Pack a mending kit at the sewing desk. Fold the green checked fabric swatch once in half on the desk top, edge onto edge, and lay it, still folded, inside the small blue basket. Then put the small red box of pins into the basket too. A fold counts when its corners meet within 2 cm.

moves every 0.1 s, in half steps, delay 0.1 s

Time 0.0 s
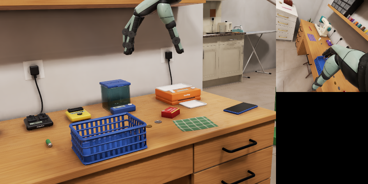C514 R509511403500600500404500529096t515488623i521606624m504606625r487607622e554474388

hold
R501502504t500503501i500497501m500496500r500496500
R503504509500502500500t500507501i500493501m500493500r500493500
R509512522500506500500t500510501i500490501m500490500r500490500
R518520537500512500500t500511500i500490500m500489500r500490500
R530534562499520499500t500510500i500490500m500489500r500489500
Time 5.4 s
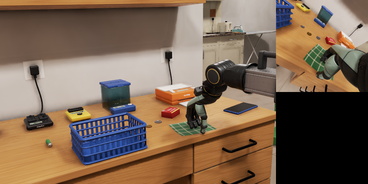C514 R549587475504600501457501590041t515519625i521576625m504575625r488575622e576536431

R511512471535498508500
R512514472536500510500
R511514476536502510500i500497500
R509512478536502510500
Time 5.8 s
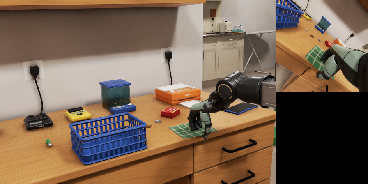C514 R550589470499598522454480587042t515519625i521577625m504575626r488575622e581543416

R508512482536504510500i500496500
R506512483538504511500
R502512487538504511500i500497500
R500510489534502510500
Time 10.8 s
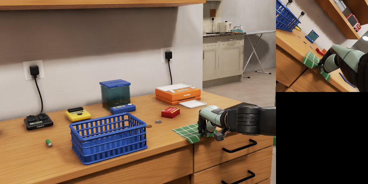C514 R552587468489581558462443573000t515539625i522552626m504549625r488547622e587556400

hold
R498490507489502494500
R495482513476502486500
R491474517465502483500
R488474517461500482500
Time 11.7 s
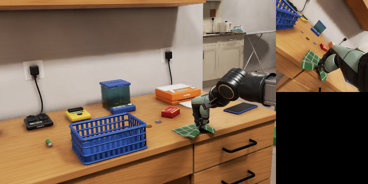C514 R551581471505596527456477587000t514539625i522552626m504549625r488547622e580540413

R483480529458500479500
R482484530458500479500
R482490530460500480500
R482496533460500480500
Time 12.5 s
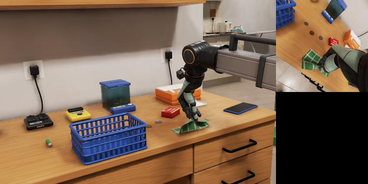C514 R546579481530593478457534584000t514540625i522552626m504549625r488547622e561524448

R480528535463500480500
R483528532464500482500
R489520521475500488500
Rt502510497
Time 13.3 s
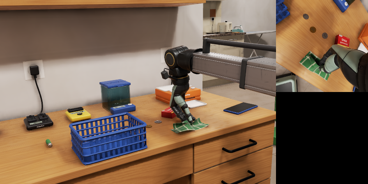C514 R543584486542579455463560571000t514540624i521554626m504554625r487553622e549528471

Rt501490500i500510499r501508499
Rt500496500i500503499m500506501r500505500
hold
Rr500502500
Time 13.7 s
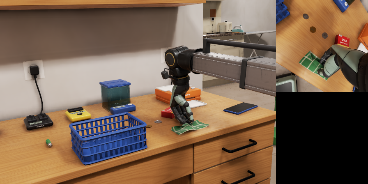C514 R543584486542579455463560571020t515529624i521565625m504564625r487564622e549528471

R494494505t500499500i500501500m500502500r500502500
R488488514
R484480523
R482474528t500498500i500501500m500501500r500501500
R483464526507502504500t500495500i500504500m500504500r500505500
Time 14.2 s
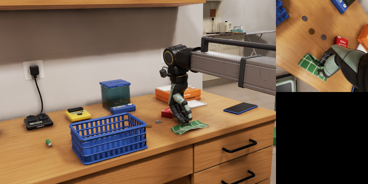C514 R541582489542579455463560571022t515528624i521566625m504566625r487566622e547527473

R488456522514504512500t500492500i500508500m500507500r500508500
R495450515521504519500t500492500i500508500m500508500r500508500
R500446511523504522500
R501450507523504519500
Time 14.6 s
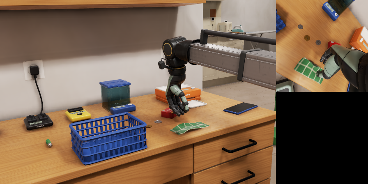C514 R539575493536584460461553576036t515521624i521572625m504572626r487573622e548520474

R501460504521504516500
R500474503512502510500
hold
hold
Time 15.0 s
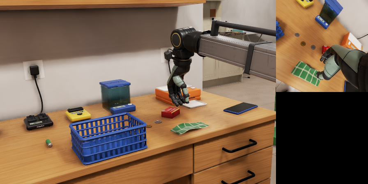C514 R539568495526592470458538582041t515519624i521575625m504575626r487575622e554514468

hold
R499504493504514502500
R496508487508528500500
R495512480511538500500
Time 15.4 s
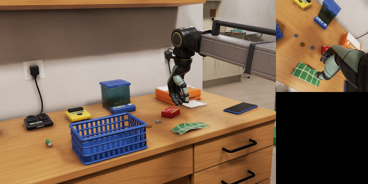C514 R538568494523593471461536585041t515519624i521575625m504575626r487575622e554514467

R494512479511542500500
R494512479513542502500
R494512481513542502500
R492512480513542502500
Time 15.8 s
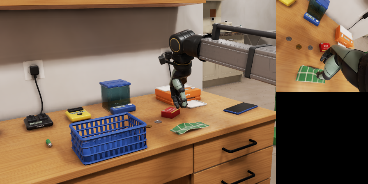C514 R537570491515595473485529594041t515519624i521575625m504575626r487575622e552517460

R495512480511542500500
R494512479511542500500
R494512479513542499500
R494512479513542499500
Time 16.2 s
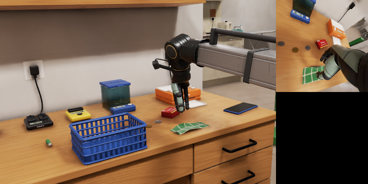C514 R536573487507597477511522597041t515519624i521575625m504575626r487575622e548520453

R494512479511542500500
R494512479511542500500
R492512480511542500500
R492512480511542500500
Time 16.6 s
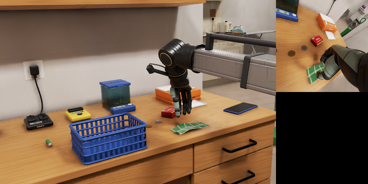C514 R535575483502599483537515592041t515519624i521575625m504575626r487575622e544523447

R492512480513542502500
R492514480511542500500
R494516481511540500500
R495518486510536499500
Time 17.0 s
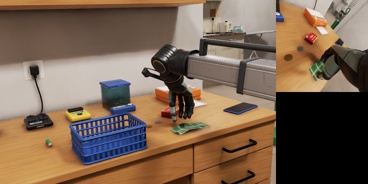C514 R533578480497600491560509579041t515519624i521575625m504575626r487575622e539526443

R495522486508528500500
R496526490
R499532493501506499500
R499532496
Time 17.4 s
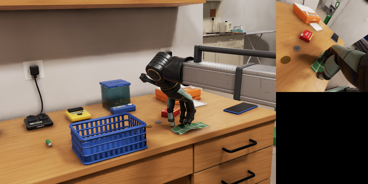C514 R532582478496600496572505569041t515519624i521575625m504575626r487575622e535531440

R499530499
hold
R500508500
hold
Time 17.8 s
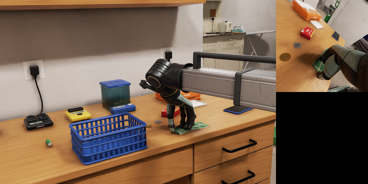C514 R532587478497600497572504569040t515519624i521574625m504574625r487575622e534535440

hold
R502504496499492501500
R506504495499482501500
R510504490499474501500i499501501m501501500
R512504489499470501500
R513504488499468501500
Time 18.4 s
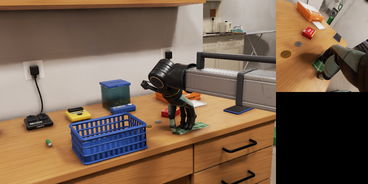C514 R533587477497600496566505575040t515519624i521574625m504574625r487575622e537535438

R513504488499466501500
R516504488500466500500m499500500
R516504488500466500500
R517504489497464500500i500501500
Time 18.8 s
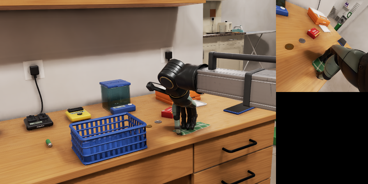C514 R536587475498600496549505587041t515519624i521575626m504575625r487575622e544535433

R517504489497464500500
R517504489497462500500
R517504489500462500500
R519504491499462501500
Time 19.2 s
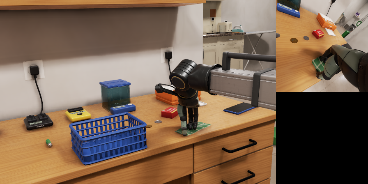C514 R539587473499600496528505596042t515519624i521576626m504575625r487575622e552535430

R519504491499462501500i500499500
R519504491497462500500
R519504491500460500500
R520506489506460500500i500498500
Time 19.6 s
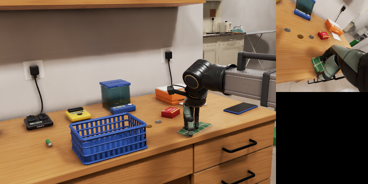C514 R542587471500600495504505600042t515519624i521576625m504575625r487575622e561535427

R519506488511462500500
R515510481521474502500
R508512476530488505500i500497500
R502514470534496507500
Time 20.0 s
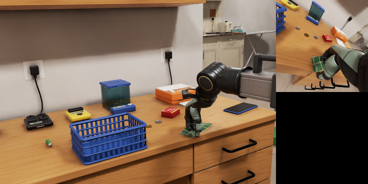C514 R545587470500600503481497598042t515519624i521576625m504575625r487575622e570537423

R500514470537500507500
R500514473537500507500
R499514476537500507500i500496499m501499500
R499514479535500508500m501498500
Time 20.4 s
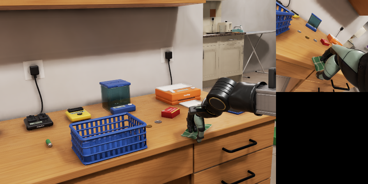C514 R545589466495597526481474595042t515519624i521575626m504576625r487575622e573545409

R499514482538500508500
R499512484538500508500
R498512489534498507500i499498500m500497500
R497508494524498505500
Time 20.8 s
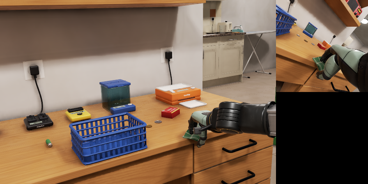C514 R545591463491587548483451586041t515519624i521574625m504576625r487575622e576555399

Ri500499500
Ri500499500m500498500
hold
Ri500500501
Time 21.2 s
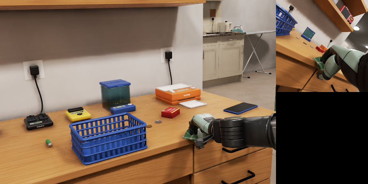C514 R545591463488582557483442580040t515519624i521573625m504575625r487575622e577560396

R499500501
R499492501i501501500
R499486501t500499500i501502500m499500500r500502500
R500484503t500497500i500504500m500503500r500503500
R500488506t500499500i500502500m500502500r500501500
R495496513t500496500i500504500m500505500r500503500
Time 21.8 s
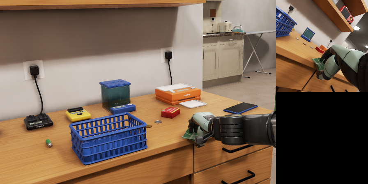C514 R545590463488582556483442580042t515518624i521576626m504575625r487577622e577558396

R491500519t500499501i500501500m500502500r500501500
R488502522t500496500i500504500m500505500r500504500
R489502521t500499500i500501500m500501500r500501500
R492500515t500498500i500502500m500501500r500502500
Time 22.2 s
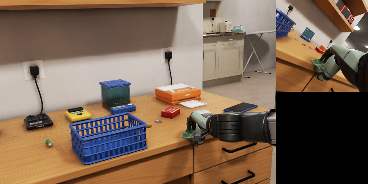C514 R544589466488582556483442580048t515515625i521578626m504579626r487579622e575558399

R494498508t500503500i500498500m500498500r500498500
R497494500t500504500m500499500r500495500
R502490493t501507499i500496499m500498499r500494500
R503486489t500502500i500497500m500497500r500498500
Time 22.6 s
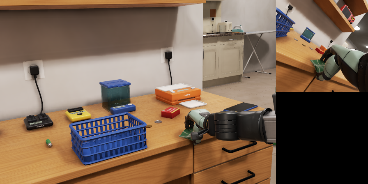C514 R543589468488582556483442580048t515516624i521578626m504579626r487578622e574558401

R503486489t500504500i500495500m500495500r500497500
R503488489i500496500r500496500
R503490489t500504500i500495500m500495500r500494500
R503492489t500504500i500495500m500495500r500494500
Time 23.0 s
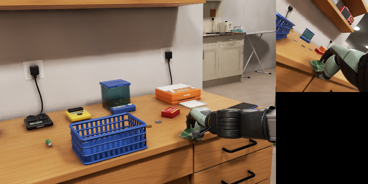C514 R544587466488582556483442580038t515520624i521573625m504574625r487574622e575556399

R502494490t500504500i500495500m500495500r500494500
R502498490t500504500i500495500m500495500r500495500
R502498493t500505500i500495500m500495500r500495500
R502500493i500495500m500495500r500495500
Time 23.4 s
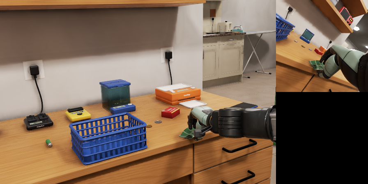C514 R544586464488582557483442580028t515525624i521567625m504568625r487566622e576555397

R500502494t500505500i500495500m500495500r500495500
R502504493t500504500i500495500m500495500r500495500
R500506494t500504500i500495500m500495500r500495500
R502506493t500504500i500495500m500495500r500494500
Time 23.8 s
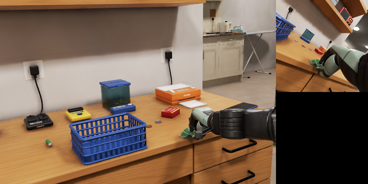C514 R545586462488582557483442580017t515530624i521561626m504562625r487560622e577555396

R500506494t500504500i500494500m500495500r500494499
R500504494t500505500i500494500m500495500r500494499
R499500499497500500500t500505500i500494500m500495500r500494500
R498486507493500498500t499505500i500494499m500495500r500495500
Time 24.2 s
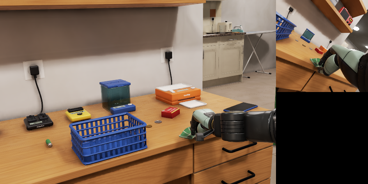C514 R545587461488582557483442580005t516535624i521555626m504556626r487553621e577556395

R497468517483500497500t499505500i500493499m500494500r500496500
R495448527476500495500t500507499m500494499
R493434531469500493500t500507499m500495499
R490424534466500493500i499497499m500499499r500499500
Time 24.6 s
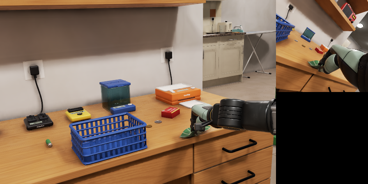C514 R545583463490587549483450585000t515537625i522551626m504550626r487548622e576549398

R490420534463500493500t501510497i499494498m500499499
R490416536462500492500t502512496i499493497m500498499
R490410536459500491500
R490408536459498491500
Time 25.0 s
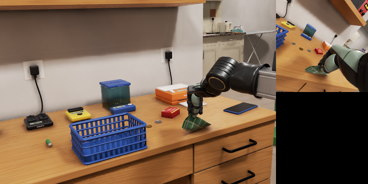C514 R543569469494596528481471594000t514538625i522551626m504548625r487547622e572530411

R492412535462498492500
R493430528469500493500
R496454520479500495500
R497478508
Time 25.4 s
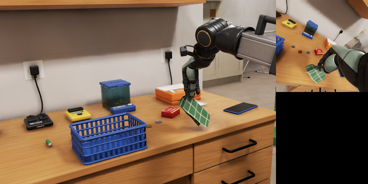C514 R542553474499600505479495598000t514539625i522552626m504547625r487547622e567510426

R498490504496500498500
hold
hold
hold
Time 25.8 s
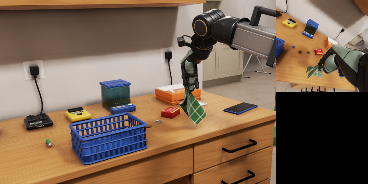C514 R542550475500600500479500598000t514539625i522552626m504547625r487547622e566506430

hold
hold
hold
hold
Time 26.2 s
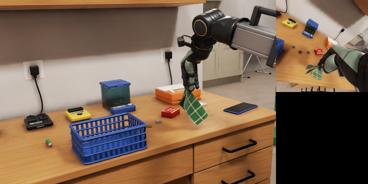C514 R542550475500600500479500598000t514539625i522552626m504547625r487547622e566506430

hold
hold
hold
hold
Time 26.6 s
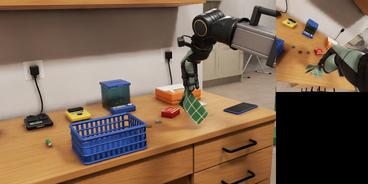C514 R542550475500600500479500598000t514539625i522552626m504547625r487547622e566506430

hold
hold
hold
hold
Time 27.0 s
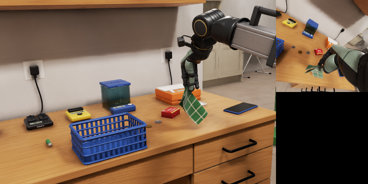C514 R542550475500600500479500598000t514540625i522552626m504547625r487547622e566506430

hold
hold
R487492495500492500500
R476484489500484500500
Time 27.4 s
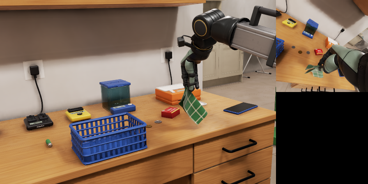C514 R542550475500600500479500598000t514540625i522552626m504547625r487547622e566506430

R461472484499472499500
R450464481499464499500
R441460478499460499500
R440462477499458499500
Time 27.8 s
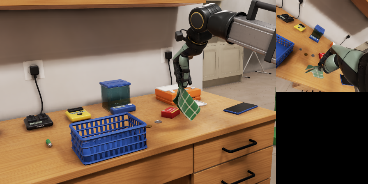C514 R535545472501600499462501592000t514540625i522552626m504547625r487547622e564503430

R440466477499458499500t502510497
R437470476499458499500
R436474475499458499500
R436478475497458500500
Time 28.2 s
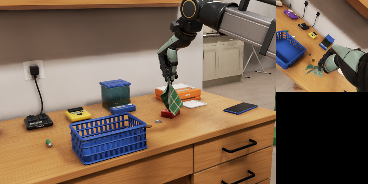C514 R523539467503600499439502579000t514540625i522552626m504547625r487547622e558497430

R436482475497458500500
R433486475496458498500
R432490473497458497500
R432494473499458499500
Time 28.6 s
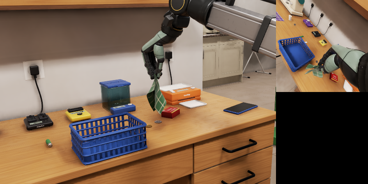C514 R511536463504600499420504560000t514540625i522552626m504547625r487547622e551493432

R432496473497458500500
R429498473497458500500
R429500473497458500500
R429500473499460499500
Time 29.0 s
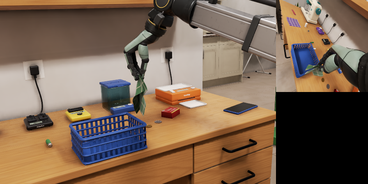C514 R499535458506600499407505536000t514540625i522552626m504547625r487547622e541491435

R432500473499460499500
R437498474499462499500
R453498481497472500500
R471498489497482500500
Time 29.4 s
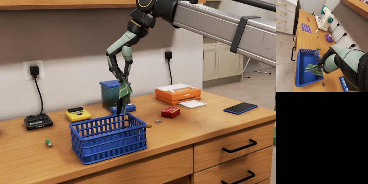C514 R487535453507600500401507512000t514540625i522552626m504547625r487547622e530491437

R487500495
hold
hold
hold
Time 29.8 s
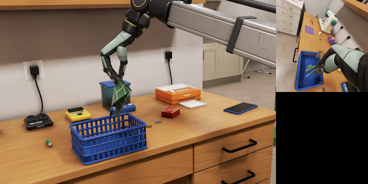C514 R484535452507600499400507506000t514540625i522552626m504547625r487547622e526491438

hold
hold
hold
hold
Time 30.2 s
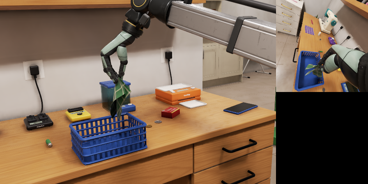C514 R484535452507600499400507507000t514540625i522552626m504547625r487547622e526491438

hold
hold
hold
hold
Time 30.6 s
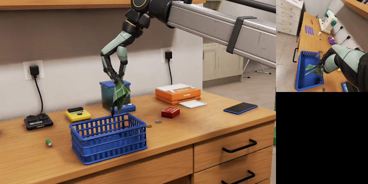C514 R484535452507600499400507507000t514540625i522552626m504547625r487547622e526491438

hold
hold
hold
hold
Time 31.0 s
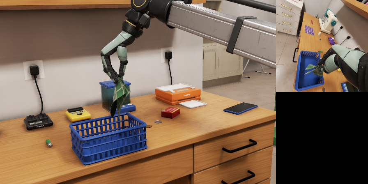C514 R484535452507600499400507507000t514540625i522552626m504547625r487547622e526491438

hold
hold
hold
hold
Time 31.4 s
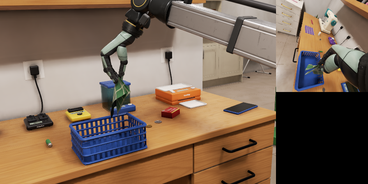C514 R484535452507600499400507507000t514540625i522552626m504547625r487547622e526491438

hold
hold
hold
hold
